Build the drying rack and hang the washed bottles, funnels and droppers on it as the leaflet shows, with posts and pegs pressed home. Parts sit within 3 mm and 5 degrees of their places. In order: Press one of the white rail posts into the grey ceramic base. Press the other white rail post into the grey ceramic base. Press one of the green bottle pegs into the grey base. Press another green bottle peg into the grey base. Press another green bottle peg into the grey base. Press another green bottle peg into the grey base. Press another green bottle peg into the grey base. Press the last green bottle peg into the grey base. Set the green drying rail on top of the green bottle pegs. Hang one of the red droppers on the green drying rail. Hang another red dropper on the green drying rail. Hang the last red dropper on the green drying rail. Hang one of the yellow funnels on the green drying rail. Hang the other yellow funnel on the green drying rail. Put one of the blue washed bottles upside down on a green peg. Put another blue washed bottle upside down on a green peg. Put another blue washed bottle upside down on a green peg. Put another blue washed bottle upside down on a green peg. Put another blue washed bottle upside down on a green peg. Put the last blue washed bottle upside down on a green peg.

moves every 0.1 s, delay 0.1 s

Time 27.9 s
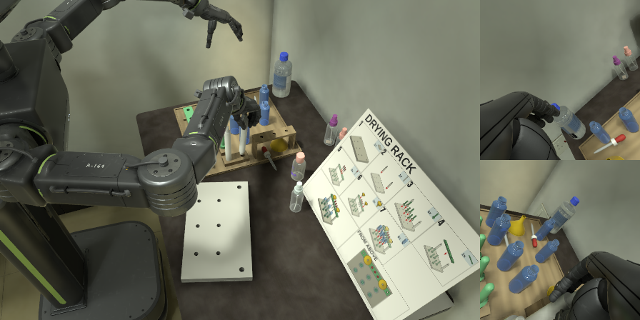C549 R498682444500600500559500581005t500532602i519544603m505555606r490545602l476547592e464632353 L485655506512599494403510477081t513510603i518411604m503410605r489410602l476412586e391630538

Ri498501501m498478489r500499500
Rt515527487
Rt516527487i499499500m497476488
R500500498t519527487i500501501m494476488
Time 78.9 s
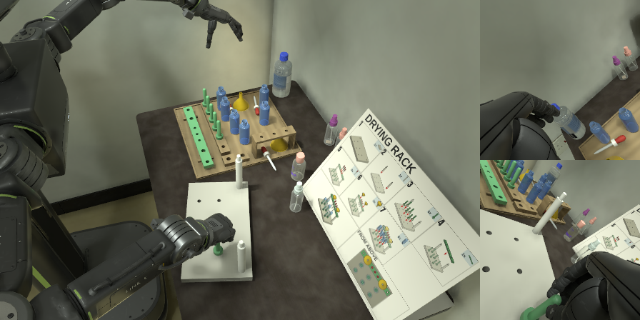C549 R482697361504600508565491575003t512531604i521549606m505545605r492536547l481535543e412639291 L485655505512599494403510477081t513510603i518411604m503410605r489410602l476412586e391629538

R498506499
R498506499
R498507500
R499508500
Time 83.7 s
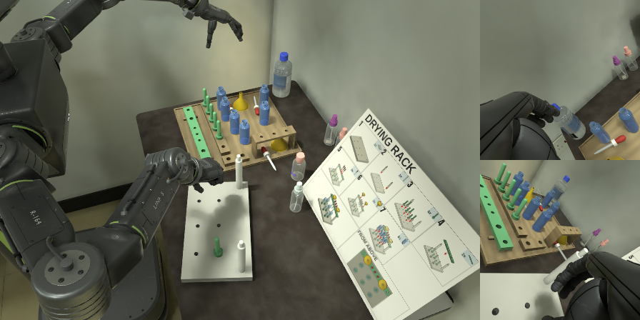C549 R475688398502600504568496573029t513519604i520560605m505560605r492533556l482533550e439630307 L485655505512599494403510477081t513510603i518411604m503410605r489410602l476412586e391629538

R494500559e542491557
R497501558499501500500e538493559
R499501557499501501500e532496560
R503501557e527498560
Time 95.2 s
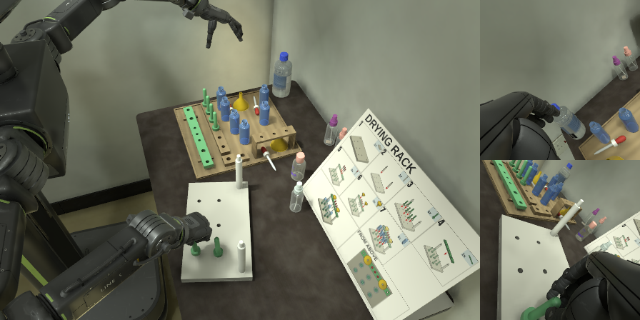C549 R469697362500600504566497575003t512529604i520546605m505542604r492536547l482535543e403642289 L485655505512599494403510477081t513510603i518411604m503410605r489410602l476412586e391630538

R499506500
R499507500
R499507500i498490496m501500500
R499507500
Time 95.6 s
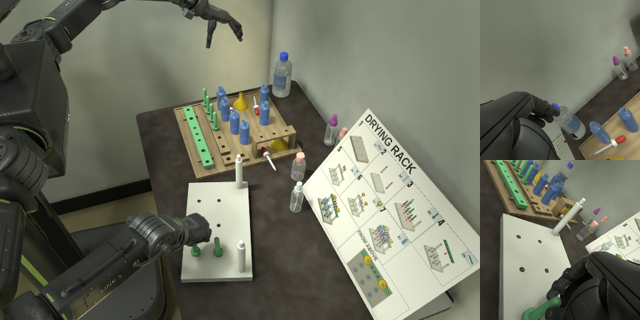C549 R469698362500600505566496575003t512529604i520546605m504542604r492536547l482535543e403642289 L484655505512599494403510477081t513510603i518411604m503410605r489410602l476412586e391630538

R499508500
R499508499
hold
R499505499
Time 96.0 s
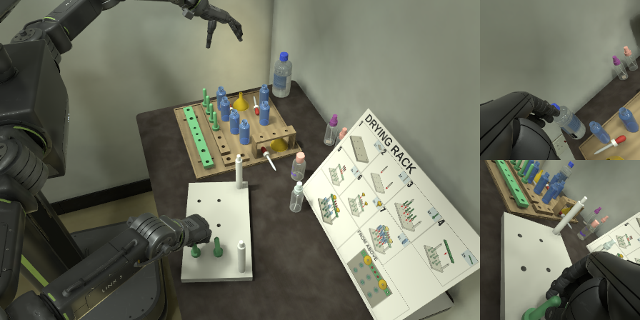C549 R468699362500600505566496575003t512529604i521546605m505542604r492536547l482535543e403642289 L484655505512599494403510477081t513510603i518411604m503410605r489410602l476412586e391630538

R499505499
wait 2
R499502499
R499500499
R499499499t504510497m500501500
R499497499
hold
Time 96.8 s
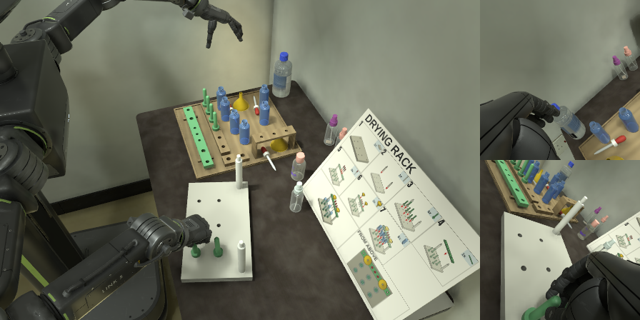C549 R468699362500600504566497575003t513529604i521546605m505543604r492536547l482535543e403642289 L485655505512599494403510477081t513510603i518411604m503410605r489410602l476412586e391630538

R498497500
R498497500
Rt504509498i496491497
hold
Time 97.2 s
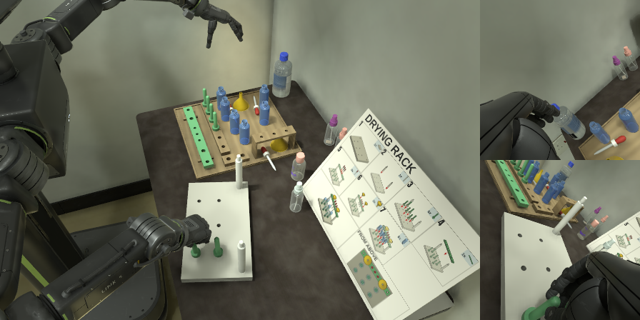C549 R468699362500600504566497575004t513529604i521547606m505543604r492536547l482535543e403642289 L485655505512599494403510477081t513510603i518411604m503410605r489410602l476412586e391630538

Rt505510497i497489496m500499500
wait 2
Rt502505499i498495498
Rt499500500i499501500m500501500
Rt500499500i499501500
Rt500499500i499502500m500502500
Rt501498500i499502500m500503500
Rt500497500i500502500m500504500
Rt500492499i500509499m500512500r500500502l500498502
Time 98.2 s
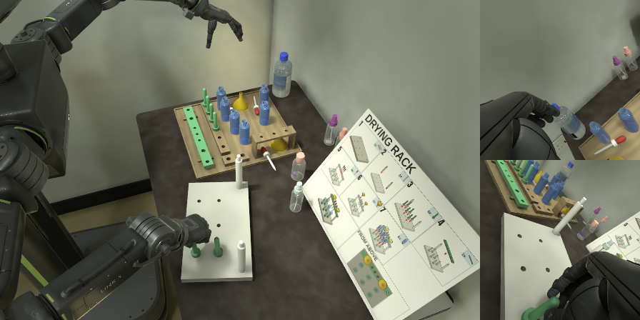C549 R468698362500600504566497575008t512527605i520550606m505545604r492536547l482535543e403642289 L485655505512599494403510477081t513510603i518411604m503410605r489410602l476412586e391630538

Rt500492500i500510499m500513501r500499503l500499502
Rt500495500r500498506l500498505
Ri500503500l500500503
Rr500500503l500500502
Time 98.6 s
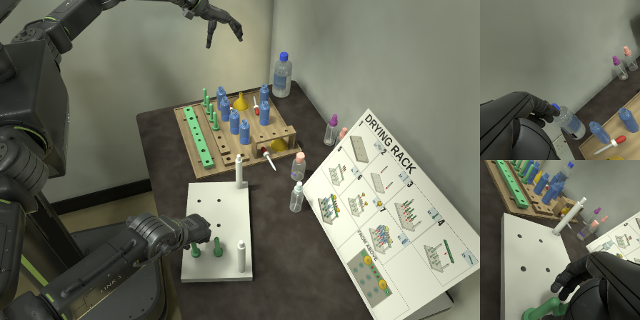C549 R468698362500600504566497575027t512519604i520559605m505558605r492535550l482534545e403642289 L485655505512599494403510477081t513510603i518411604m503410605r489410602l476412586e391630538

Rr500500502l500500501
R499497500r500500502l501499503
R499492500
R499485501r500500501
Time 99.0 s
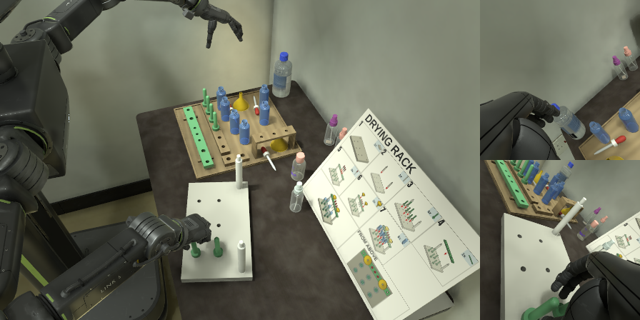C549 R468698362500600504566497575029t512519604i520560605m505559605r492534555l482533549e403642289 L485655505512599494403510477081t513510603i518411604m503410605r489410602l476412586e391630538

R500478501
R500476508
R500480520500501500500
R501486534499502500500
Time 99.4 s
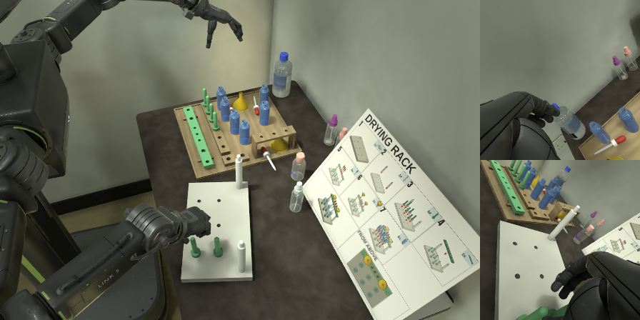C549 R468691363500600504566497575029t512519604i520560605m505560605r492534555l482533550e402642289 L485655505512599494403510477081t513510603i518411604m503410605r489410602l476412586e391630538

R502491546499503500500
R503494554499503500500e558479521
R502496560500504500500e564475529
R501498562500504500500e566475537
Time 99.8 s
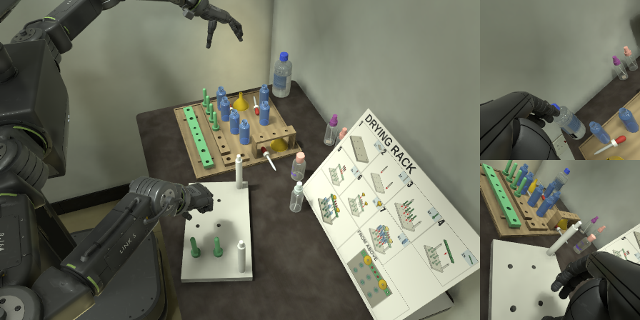C549 R470688378500600503569498573029t512519604i520560605m505560605r492534555l482533550e416638293 L485655505512599494403510477081t513510603i518411604m503410605r489410602l476412586e391629538

R500498562
R500499562499503499500
R500498562500503499500
R500500563500503499500
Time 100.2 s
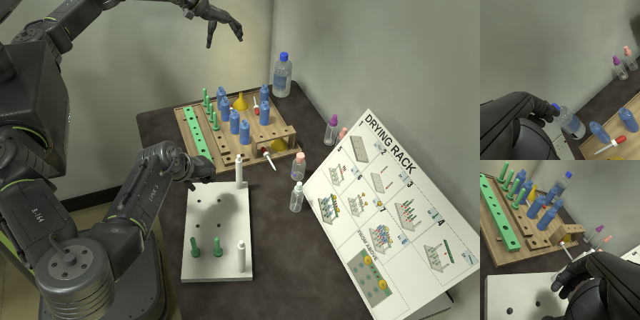C549 R470688399500600502571499570029t512519604i520560605m505560605r492534555l482533550e438630306 L485655505512599494403510477081t513510603i518411604m503410605r489410602l476412586e391630538

R501501563500503500500
R502502563e541494566
R502502563500503500500e534494567
R503501563
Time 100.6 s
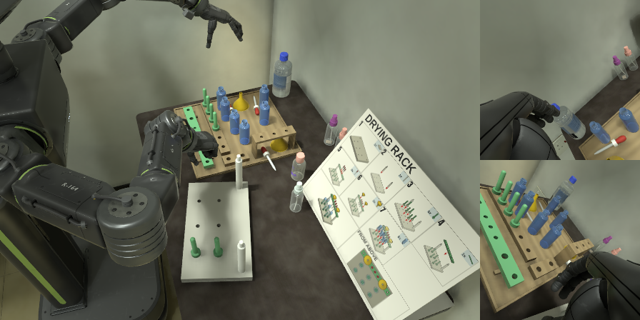C549 R471688420499600501574500568029t512519604i520560605m505560605r492534555l482533550e454627327 L485655505512599494403510477081t513510603i518411604m503410605r489410602l476412586e391630538

R504500563500502499500
R506499563500502499500
R506501563500502500500
R506501561500503500500e507504563
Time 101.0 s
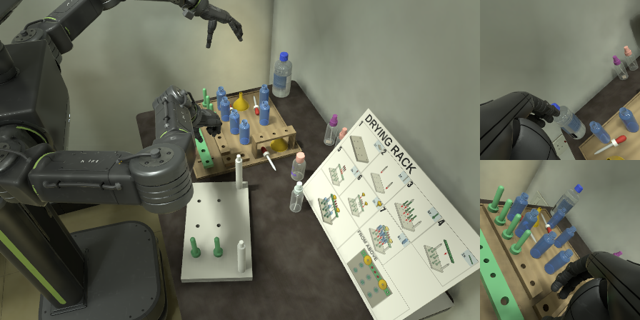C549 R473689442500600500575500566029t512519604i520560605m505560605r492534555l482533550e463626350 L485655506512599494403510477081t513510603i518411604m503410605r489410602l476412586e391630538

R506501559e502504561
R505500554501502499500e499504555
R505501548501502499500e496506548
R504503538
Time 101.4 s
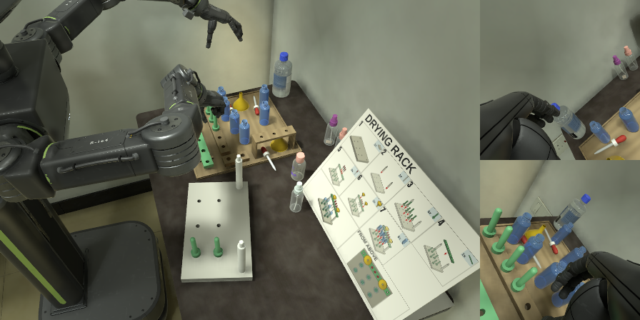C549 R475689462499600500577501564029t512519604i520560605m505560605r492534555l482533550e464627371 L485655506512599494403510477081t513510603i518411604m503410605r489410602l476412586e391629538

R503506527
R502508517
R501510509
R501513505
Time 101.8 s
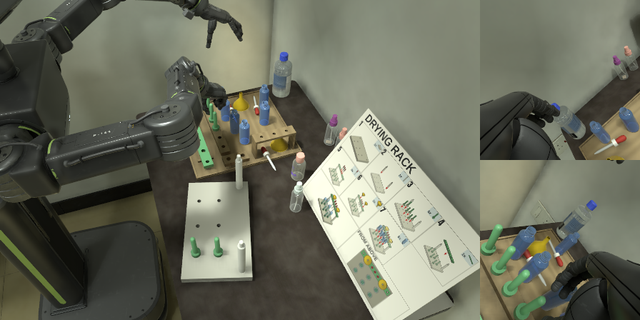C549 R476691471499600500578501563029t512519604i520560605m505560605r492534555l482533550e463629382 L485655506512599494403510477081t513510603i518411604m503410605r489410602l476412586e391630538

R501515503
R500516503
R500515502
R500511502
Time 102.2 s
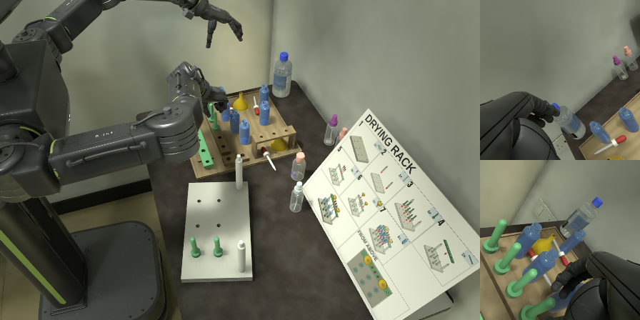C549 R476697473500600500578500563029t512519604i520560605m505560605r492534555l482533550e462633384 L485655506512599494403510477081t513510603i518411604m503410605r489410602l476412586e391630538

hold
hold
hold
hold
hold
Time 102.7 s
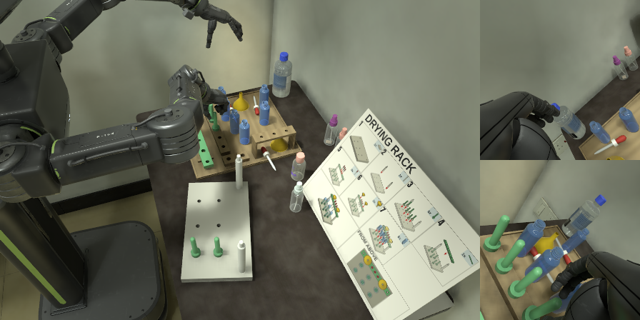C549 R476699474500600500578500563029t512519604i520560605m505560605r492534555l482533550e462635385 L485655506512599494403510477081t513510603i518411604m503410605r489410602l476412586e391630538

hold
R500499497
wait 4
Rt500505500i500495500m500495500
hold
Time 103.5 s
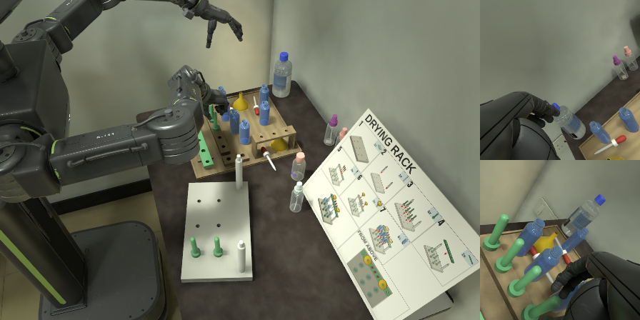C549 R476699473500600500578500563029t512519604i520560605m505560605r492534555l482533550e462635384 L485655506512599494403510477081t513510603i518411604m503410605r489410602l476412586e391630538

Rt500505500i500494500m500495500
Rt500504500i500494500m500495500
Rt500504500i500494500m500495500
Rt500504500i500494500m500495500
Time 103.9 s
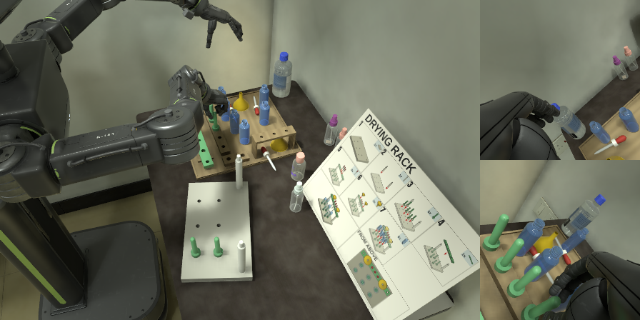C549 R476699473500600500578500563016t513525605i520553606m505553605r492534555l482533550e462635384 L485655506512599494403510477081t513510603i518411604m503410605r489410602l476412586e391630538

Rt500505500i500494500m500495500
Rt500505500i500494500m500495500
Rt500500499i499499499m500495500
Rt500499500m500495500
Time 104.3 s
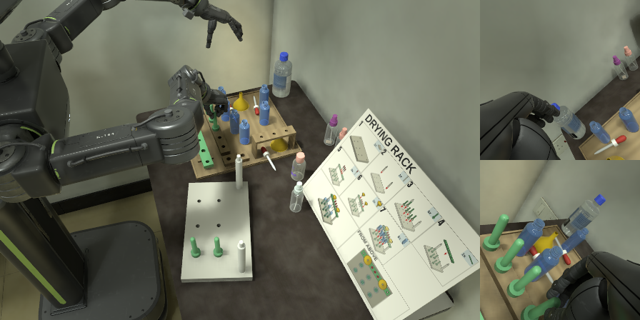C549 R476699473500600500578500563007t512528605i521548607m505547605r492534555l482533550e462635384 L485655506512599494403510477081t513510603i518411604m503410605r489410602l476412586e391630538

R499500499t501508498i499494498m500499499
Rt501514496i499492498m500499498r500500498l500500498
hold
Rt501511497m499497498r500500497l501500498
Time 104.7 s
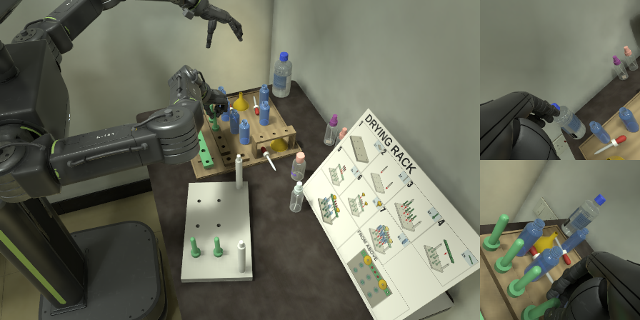C549 R476699473500600500578500563005t512529605i521547606m506545605r492534555l482533550e462635385 L485655506512599494403510477081t513510603i518411604m503410605r489410602l476412586e391630538

Rt502510497l501500498
Rr500500498
R499499499
R499496499r500500498l500500498
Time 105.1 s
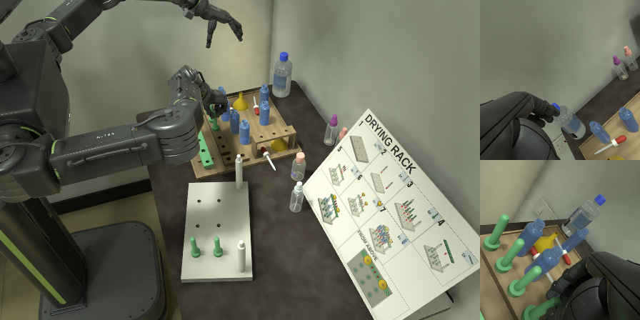C549 R476699473500600500578500563004t511529604i521547606m505545604r492534552l483533547e462635385 L485655506512599494403510477081t513510603i518411604m503410605r489410602l476412586e391630538

R499492499
R499489499
R499488498t503510497r500501498l500501499
R498487497e500490499
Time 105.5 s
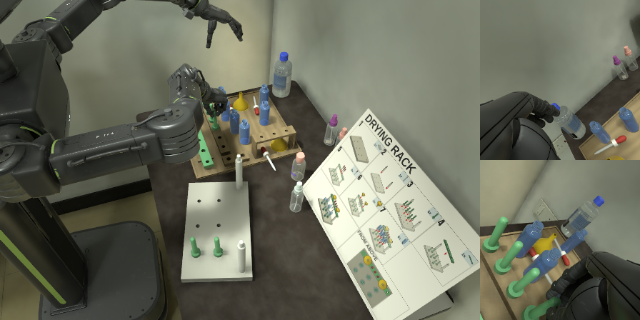C549 R476697473500600500578500563004t511530604i521547606m505545604r492534550l483533545e462634384 L485655506512599494403510477081t513510603i518411604m503410605r489410602l476412586e391630538

R498485494
R497482490
R495481483i497492497r499501499l500501499
R495484472
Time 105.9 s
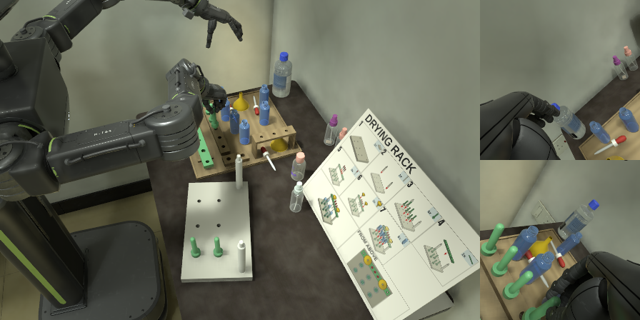C549 R476692472500600500578500563004t511530604i521547606m505545604r492535549l482534544e463630383 L484655506512599494403510477081t513510603i518411604m503410605r489410602l476412586e391629538

R495490461
R494495451501500500500t503511497i498490497r500501499e504493454
R494498444t503513496i498490496l500500499e502494447
R494499440501500499500i498489496e499496442
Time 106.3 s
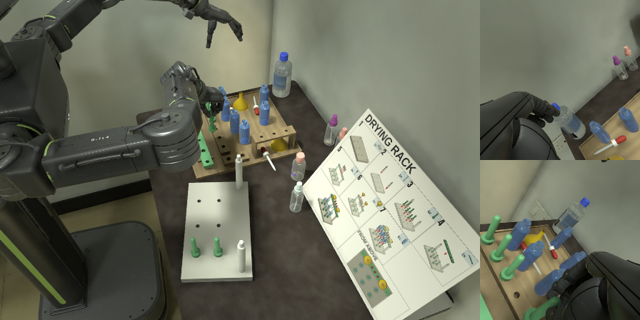C549 R474688461500600501578499563004t512530604i520547606m505544604r491536548l482535544e464627372 L485655506512599493403510477081t513510603i518411604m503410605r489410602l476412586e391629538

R494500439501500499500e495497440
R495500439t504513496
R495499439501500500500
R498500440501500500500
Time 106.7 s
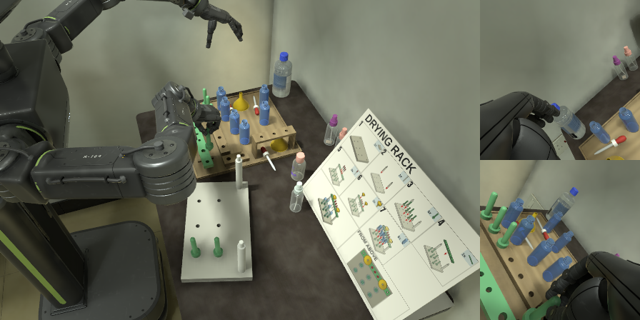C549 R473688441502600503578497563003t511531604i522547606m505544604r491536547l482535543e463626352 L485655506512599494403510477081t513510603i518411604m503410605r489410602l476412586e391630538

R500501440502500500500
R502502439e472505436
R504502438502500500500e466504438
R506502439501500499500t504512496i496488495
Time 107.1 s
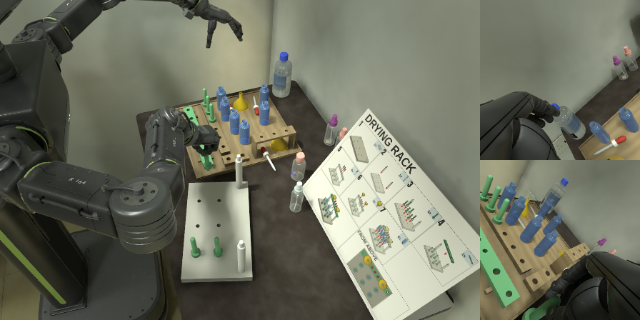C549 R473688421502600505578495563002t511531604i522547606m505544604r491536547l482535543e456628330 L485655506512599494403510477081t513510603i518411604m503410605r489410602l476412586e391630538

R507503441501500499500
R509504445
R511504449
R513504453500500500500
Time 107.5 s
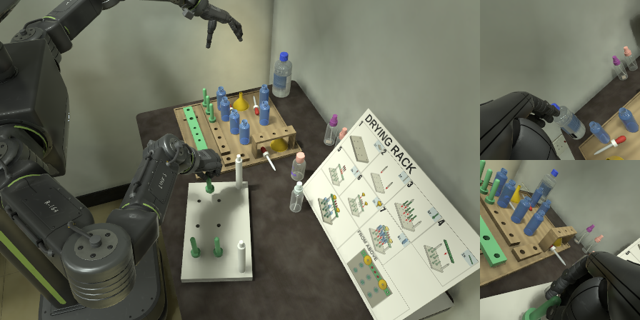C549 R475689402503600507578493563002t511531604i522546606m505544604r491536547l482535543e443630311 L485655505512599494403510477081t513510603i518411604m503410605r489410602l476412586e391629538

R514504457
R512504463
R509504470
R506505480
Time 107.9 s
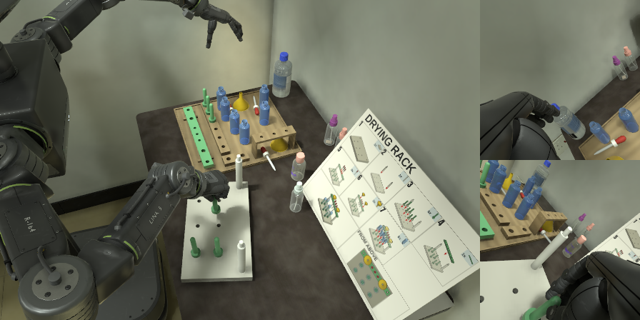C549 R480691387503600507578493563002t511531604i522546606m505544604r491536547l482535543e431634301 L485655505512599494403510477081t513510603i518411604m503410605r489410602l476412586e391629538

R503506488
R501508495
R499508498t505512496
hold
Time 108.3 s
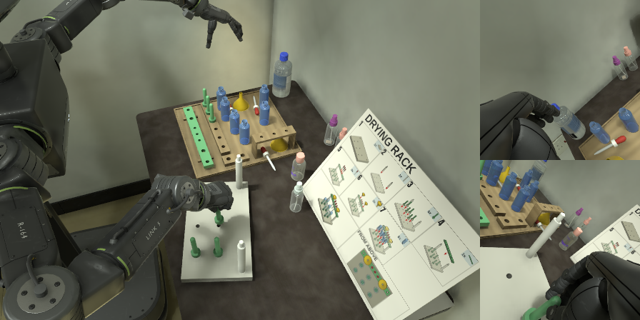C549 R482693381503600507578493563002t511531604i522546606m505544604r491536547l482535543e427635299 L485655505512599494403510477081t513510603i518411604m503410605r489410602l476412586e391629538

hold
R499500500
hold
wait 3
Rt505512496m501499500
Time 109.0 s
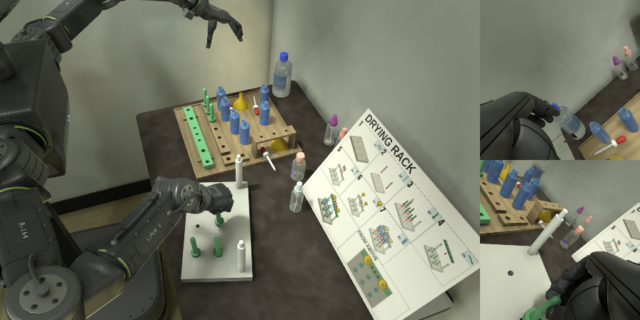C549 R482695381503600507578493563002t512531604i522547606m505544604r491536547l482535543e428635299 L485655505512599494403510477081t513510603i518411604m503410605r489410602l476412586e391629538

R499500501
hold
hold
hold
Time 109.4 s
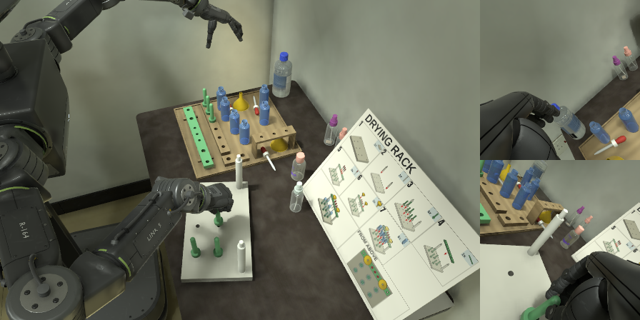C549 R482695381503600507578493563003t512531604i522547606m506545605r491536547l482535543e428635299 L485655505512599494403510477081t513510603i518411604m503410605r489410602l476412586e391629538

hold
R498500500501500500500
R498501500
hold
R499501500
R499501500
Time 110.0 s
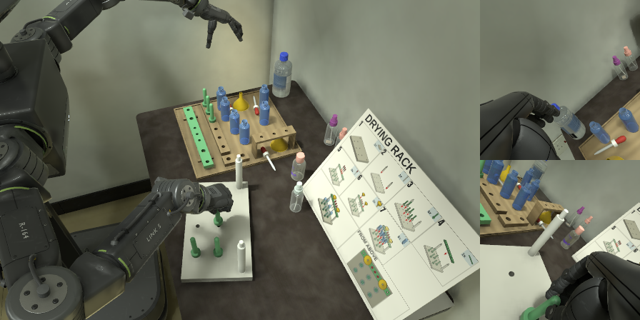C549 R481695382503600508578493563003t512531604i522547606m506545605r491536547l482535543e428636299 L485655505512599494403510477081t513510603i518411604m503410605r489410602l476412586e391629538

R499502500
R499502500
R500503500
R500503500
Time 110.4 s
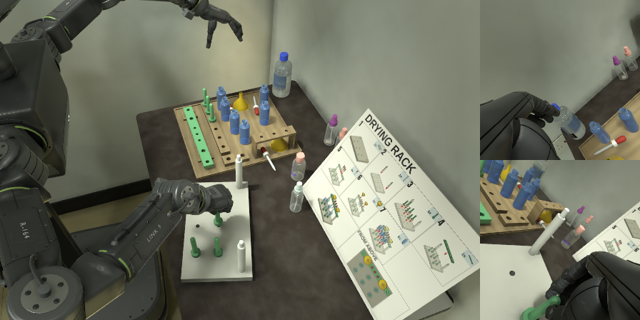C549 R481696382503600508578493563003t512531604i522547606m506545605r491536547l482535543e428636299 L485655505512599494403510477081t513510603i518411604m503410605r489410602l476412586e391629538

hold
hold
hold
R499502499
R499504498
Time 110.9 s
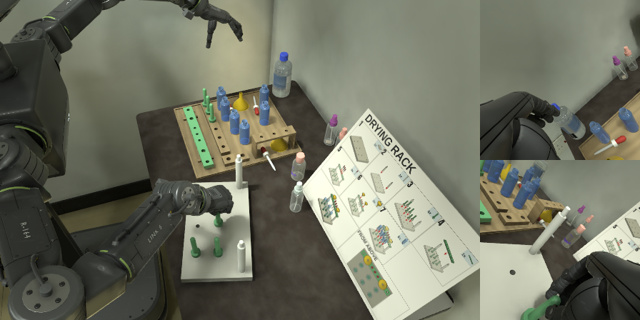C549 R482697382503600508578493563003t512531604i522547606m506545605r491536547l482535543e428636299 L485655505512599494403510477081t513510603i518411604m503410605r489410602l476412586e391629538

R499505499
R499506499
R499506500
R499506499e502498502
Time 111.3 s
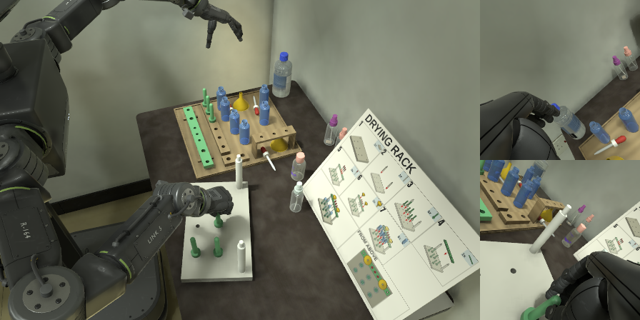C549 R482698381503600508578492563003t512531604i522547606m506545605r491536547l482535543e428636299 L484655505512599494403510477081t513510603i518411604m503410605r489410602l476412586e391629538

R499507498
R499508498
R499509498
Rt506512495
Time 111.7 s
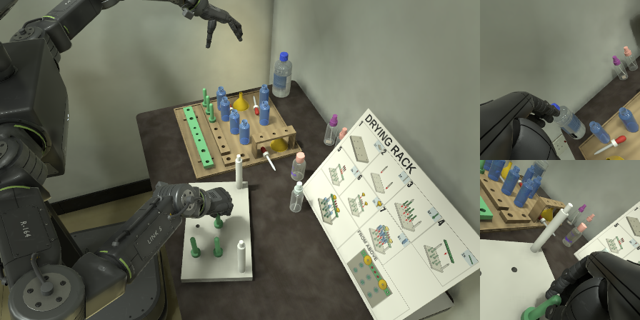C549 R481699381503600508578492563003t513531604i522547606m506545604r491536547l482535543e428636299 L484655505512599494403510477081t513510603i518411604m503410605r489410602l476412586e391629538

R499506499
hold
hold
Rt504512496m500499500
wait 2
R499503499
R499500500
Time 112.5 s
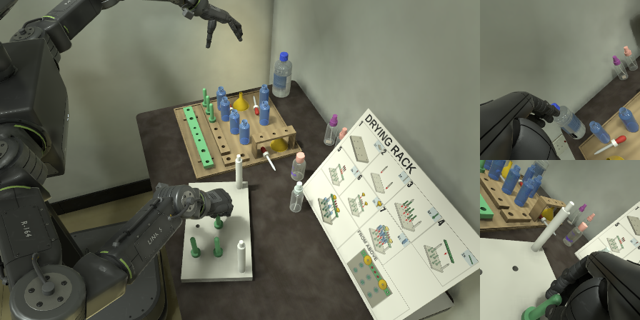C549 R481699381504600508578492563003t513531604i522547606m505545605r491536547l482535543e428636299 L484655506512599494403510477081t513510603i518411604m503410605r489410602l476412586e391629538

R499499500
R499498500
R498497500
hold
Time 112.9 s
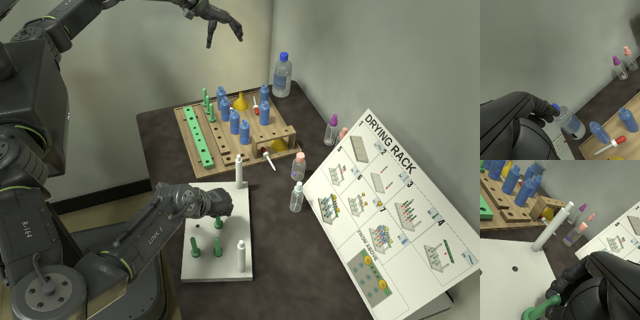C549 R481699381503600508578493563003t513531604i522547606m506545605r491536547l482535543e428636299 L485655505512599494403510477081t513510603i518411604m503410605r489410602l476412586e391629538

R499497500
hold
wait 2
Rt502506499i497494498 L503499502
R498497500t500501500i500500501m500501500 L508498504499501499500
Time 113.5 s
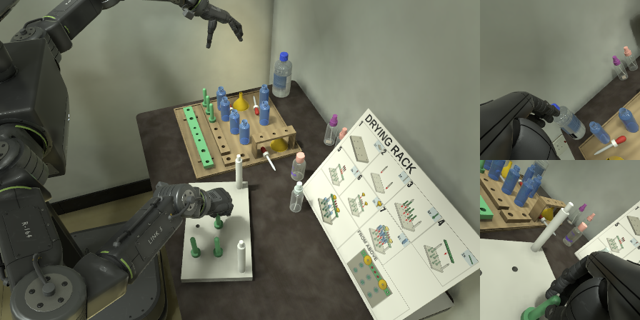C549 R481699381503600508578493563003t513531604i522547606m506545605r491536547l482535543e428636299 L485655505512599494403510477081t513510603i518411604m503410605r489410602l476412586e391629538

R498494500t500499500i500501500 L515497506497502498500
R498489500t500498499i500501499m500502500 L520497509496502498500
R499482500t500498500i500503500m500502500 L523497511496502497500
R498477503t500498500i500504499m500503500 L525497511497502497500
